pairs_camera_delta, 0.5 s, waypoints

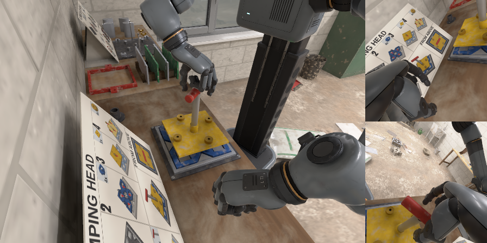R 42 -92 580, -2 75 66, 92 28 -28, 37, tips 17 10 124, 27 83 125, 6 44 75, -13 40 66. L 106 175 424, -2 75 66, 97 17 -16, 24, tips 17 -19 124, 26 -74 125, 6 -44 75, -13 -41 66. Camera 1324, 2 -75 -66

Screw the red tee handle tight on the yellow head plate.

R: position x=+0 y=+0 z=+0 grip=-9 thumb thumb_x=+0 thumb_y=+4 thumb_z=+0 index index_x=+0 index_y=-9 index_z=+0 middle middle_x=+0 middle_y=+1 middle_z=-1 ring ring_x=+0 ring_y=+0 ring_z=-1 | L: position x=+1 y=+0 z=+0 rotation rx=-0.3 ry=+0.2 rz=+0.2 grip=+1 thumb thumb_x=+0 thumb_y=+0 thumb_z=+0 index index_x=+0 index_y=+0 index_z=+0 middle middle_x=+0 middle_y=+0 middle_z=+0 ring ring_x=+0 ring_y=+0 ring_z=+0
